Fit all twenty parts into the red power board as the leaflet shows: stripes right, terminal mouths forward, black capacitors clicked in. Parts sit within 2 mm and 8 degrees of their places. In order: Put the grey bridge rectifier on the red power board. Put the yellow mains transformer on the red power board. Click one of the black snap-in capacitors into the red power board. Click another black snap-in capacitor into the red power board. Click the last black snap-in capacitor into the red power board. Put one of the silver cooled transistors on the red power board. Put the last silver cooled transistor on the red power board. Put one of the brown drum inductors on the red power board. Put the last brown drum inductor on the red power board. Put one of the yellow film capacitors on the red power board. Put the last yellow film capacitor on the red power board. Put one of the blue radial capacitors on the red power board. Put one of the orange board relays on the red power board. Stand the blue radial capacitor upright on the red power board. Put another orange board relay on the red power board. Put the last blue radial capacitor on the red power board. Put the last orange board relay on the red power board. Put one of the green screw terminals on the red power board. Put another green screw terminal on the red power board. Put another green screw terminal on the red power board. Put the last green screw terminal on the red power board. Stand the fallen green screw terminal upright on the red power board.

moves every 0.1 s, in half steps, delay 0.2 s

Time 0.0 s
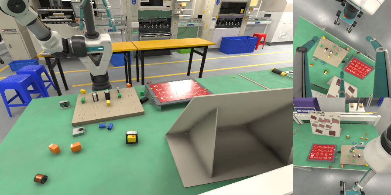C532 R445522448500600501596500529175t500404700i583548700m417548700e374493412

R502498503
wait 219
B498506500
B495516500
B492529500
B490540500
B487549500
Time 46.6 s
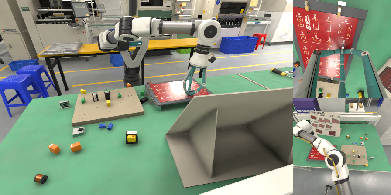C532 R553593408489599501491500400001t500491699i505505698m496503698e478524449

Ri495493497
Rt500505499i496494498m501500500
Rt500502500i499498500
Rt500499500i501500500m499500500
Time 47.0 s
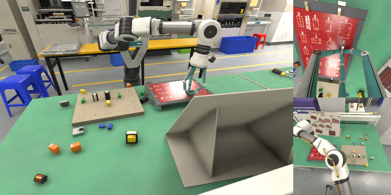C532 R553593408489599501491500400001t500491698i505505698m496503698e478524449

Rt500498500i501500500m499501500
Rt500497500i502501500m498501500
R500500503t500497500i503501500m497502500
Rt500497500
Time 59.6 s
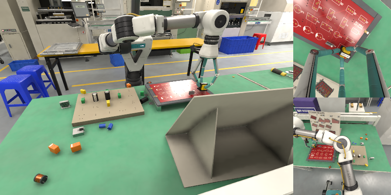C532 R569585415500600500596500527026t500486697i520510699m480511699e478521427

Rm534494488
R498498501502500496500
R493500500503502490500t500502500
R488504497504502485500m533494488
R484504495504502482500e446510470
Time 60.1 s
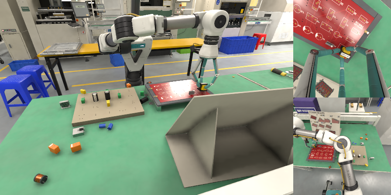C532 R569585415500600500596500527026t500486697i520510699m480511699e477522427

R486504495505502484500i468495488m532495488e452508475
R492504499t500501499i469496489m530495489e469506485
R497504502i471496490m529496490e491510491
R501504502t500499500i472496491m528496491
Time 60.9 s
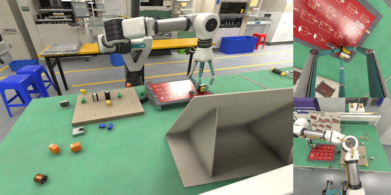C532 R567587413511599504596488525027t500485697i520510699m480511699e468523422

R501498502t500501500i469496489m531495489
hold
hold
Rt500501500
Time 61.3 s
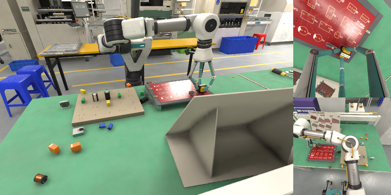C532 R567588413511599504596488525026t500486697i520510698m480511698e468524421

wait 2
R500498503
Rt500501500i470496490m530495490
R500496503
R498496504i471496490m529495490
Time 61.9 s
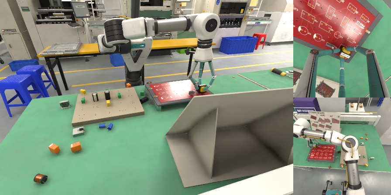C532 R567588413511599504596488525027t500486698i520510698m480511698e468524422

R498498504t500500499m528495491
R497498502i473497491m527496491
Rt500499500m526496491
R501500502t500503499i465492487m534492487
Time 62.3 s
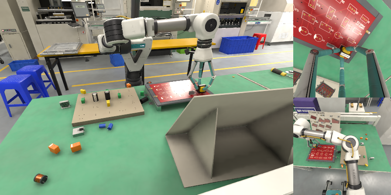C532 R567588414511599504596488525027t500485697i520510698m480511699e467523421

R502502503t500514494i473485489m527485489
Rt500515494i472485489m528485489
R502502503t500513495
R501502502t500512496i471487489m529486489
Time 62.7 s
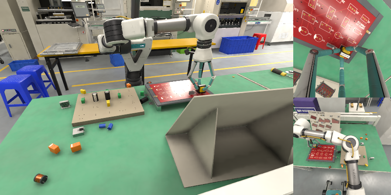C532 R567588413511599504596488525025t500487696i520509698m480510698e467524421

R500504503m529487489
R500504503i471488489
R500504503
hold
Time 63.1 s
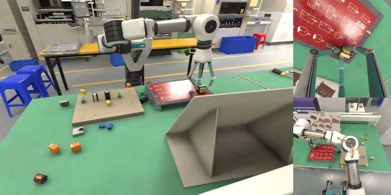C532 R567589414511599504596488525025t500487696i520509698m480509698e467524421

hold
Rt500492500i508505500m492505500
Rt500493500i508504500
Rt500493499m493504499
Rt500492501i506504500m494504500
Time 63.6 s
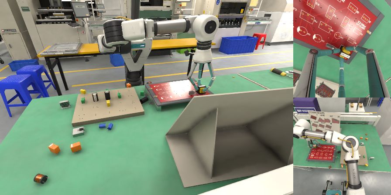C532 R567589414511599504596488525030t500485696i521510698m478511698e467524421

Rt500493503i500502501m500501501
Ri498501501m502500501
Rt500495503
Rt500493503m502499500
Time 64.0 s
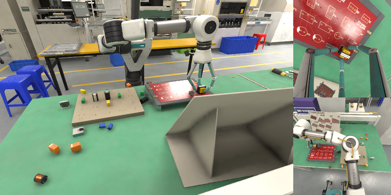C532 R567589414511599504596488525045t500477697i528515699m472515699e467524421

Rt500490503
Rt500488503
Rt500485502
R498504501
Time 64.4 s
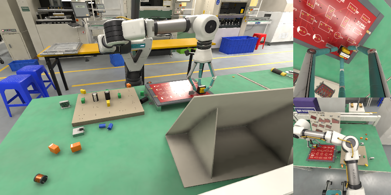C532 R567589414511599504596488525043t500476699i526514699m474514699e467524421

hold
Rt500486502
R496494501t500491501i504503500m496503501
R494478499500500500500t500485501i508505501m493505501
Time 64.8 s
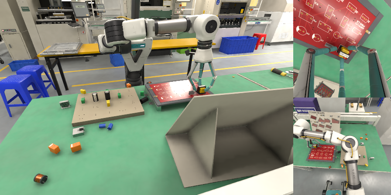C532 R568589414511599504596488525044t500473699i526514699m474514699e468524421

R484458499500496500500t500483500i507505500
R468444501497486500500t500483501
R443448500496470501500t500487501e454480491
R417460501494452502500t500501500e428486483
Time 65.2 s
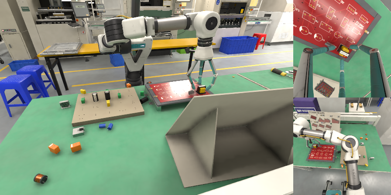C532 R567585414511599504596489526062t500462699i533519700m468518700e468523422

R400476499492436503500t500506500e413498477
R396488500492424503500t500507500e411512473
R398494500492418503500e412520475
R402496502492414503500e417522479
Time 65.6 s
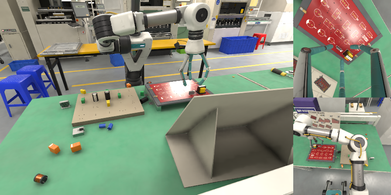C532 R554579413510599503585490551065t500459700i533519699m467519700e457520419

R405496502492412503500e424526481
R407500501492410506500e425524486
R407502499494410505500e426528487
R407500499494408505500e426528490
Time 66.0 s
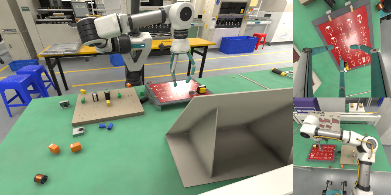C532 R537579413508600502552494585063t500461700i533519699m467519700e443523415

R407500501494408505500e425530493
R405502502495408506500e425530496
R402508502495410506500e422532498
R402512502496412505500e415520505
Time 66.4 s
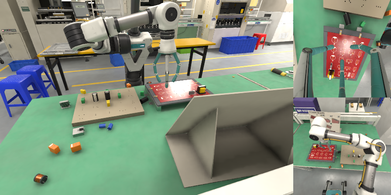C532 R522579412505600501504499600063t500461700i533519699m467519700e430527414

R402520502496418505500e412512512
R408528503498424504500e413518514
R421536503498436504500e428528510
R440548502499448506500e445536506
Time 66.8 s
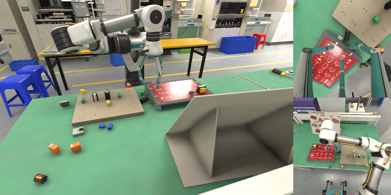C532 R506582411502600500457501590063t500461700i533519699m467519700e417530414

R461550501500462503500
R480544503500476503500
R492532503
R500520503
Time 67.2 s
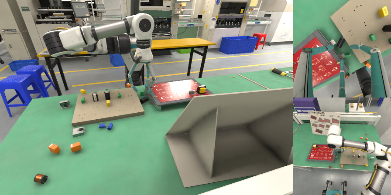C532 R496589411500600500433500574063t500461700i533519699m467519700e406534415

hold
hold
hold
hold
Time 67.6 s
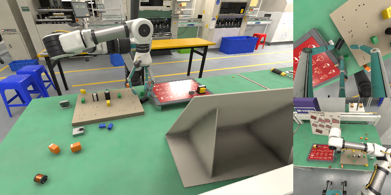C532 R495593411500600500431500572063t500461700i533519699m467519700e405537415

hold
Rt500498500i491495500m510495500
Rm510494500
Ri491495500m510494500
Ri491495500m510494499
Ri491495500m510494499
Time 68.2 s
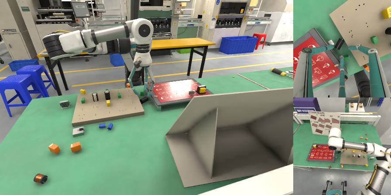C532 R495593411500600500431500572052t500460700i526515699m476514700e405537415

Ri491494499m510494499
Ri490494499m510495499
Ri490494498m510495498
Ri491495498m510494498
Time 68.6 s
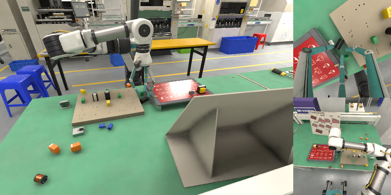C532 R495593411500600500431500572035t500460700i515509699m488507699e405537415

Ri490495498m507495498
hold
Ri494497499
hold
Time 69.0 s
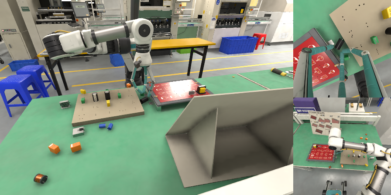C532 R495593411500600500431500572021t500460700i506503698m496501697e405537415

hold
R502512499500498500500
R502526496
R500536497
R502536499500498500500
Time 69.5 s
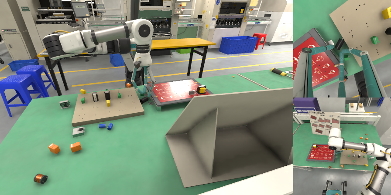C532 R495594411500600500431500572020t500460700i505501698m495500697e405537415

R501528502
R501522502
hold
hold
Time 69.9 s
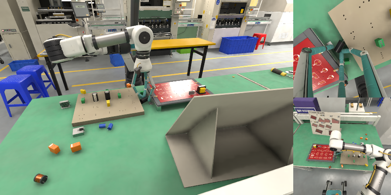C532 R495600411500600500430500571020t500460700i505501698m495500697e405541414

hold
hold
Rt500503500i500502502m499503502
Rt500505500i498500502m501502502
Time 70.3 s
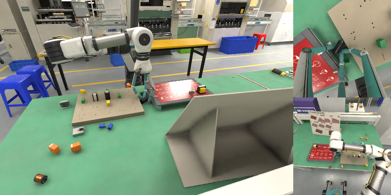C532 R495601411500600500430500571020t500460700i505501698m495500697e405542414

Rt500505500m502501502
Rt500505500i497498500m504499501
Rt500505500m504499500
Rt500505500
Rt500504499i492496497m508497497
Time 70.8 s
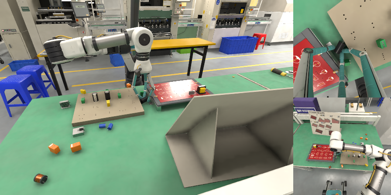C532 R495601411500600500430500571018t500465700i505502701m495502700e405542414

Rt500510497i484491492m516492492
Rt500517495i476487488m523487488
Rt500518495i475486487m524486487
hold
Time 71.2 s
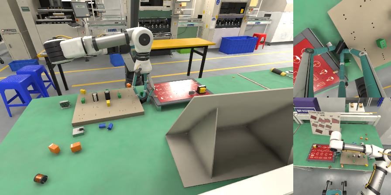C532 R495601411500600500430500571015t500468699i505502700m496502700e405542414

hold
R500480503
R501460502500502500500
R500436493500512500500m524487488
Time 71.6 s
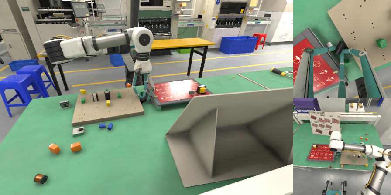C532 R495601411500600500430500571013t500469699i504501700m497501700e405542414

R497428480500528500500e500462507
R493440460500554500500e496464508
R487460445500580500500
R486478436500598500500
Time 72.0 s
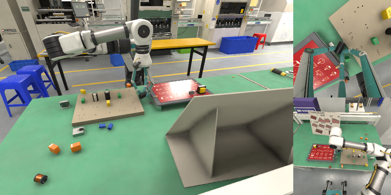C532 R495592409500600500436500577013t500469698i504501700m497501700e405538415

R486488436500606500500
R488492439500608500500e494490505
R487494442500610500500e494490505
R489494444499612498500e498488504
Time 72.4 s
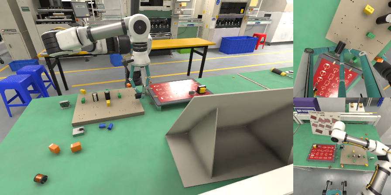C532 R493588399500600501484499599013t500469698i504501700m497501700e404534416

R488496447500612500500e500492503
R489496448500612500500e501492502
R491496450500614500500e501494502
R491496450502614499500e506490501
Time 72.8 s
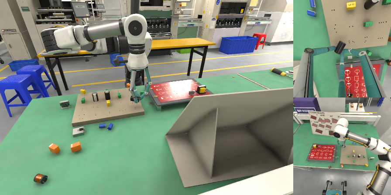C532 R491588389501600501544499590013t500469698i504501700m497501700e404532417

R491498450502614499500
R492496452502614499500
R491498450502614499500
R491498450502614499500e513490498
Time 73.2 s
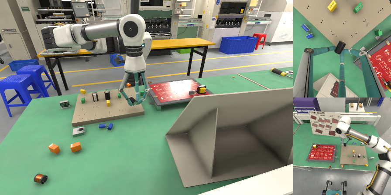C532 R489588380502600501589497546013t500469698i504501700m497501700e404530417

R488498449502612499500
R489498448502612499500
R488500447503612500500
R489500444504612499500e521498495
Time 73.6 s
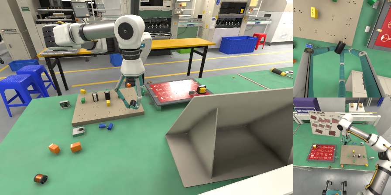C532 R488588372503600501599497484013t500469698i504501700m497501700e406528417

R487502442504610499500e525496494
R488504439502608499500e525496494
R487508438502602499500e527500493
R487522445503588500500
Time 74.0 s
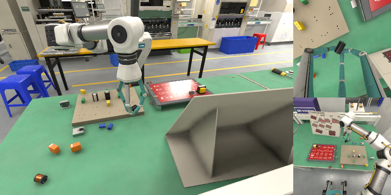C532 R486589362504600501571498430013t500469698i504501700m497501700e409528416

R490534455502568499500
R494546475500544500500
R497548490
R499540498
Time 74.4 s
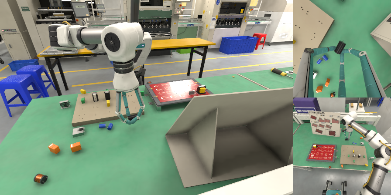C532 R484593353505600501531499405013t500469698i504501700m497501700e413528415

R501528502
R501516502500500500500
R501510502
hold
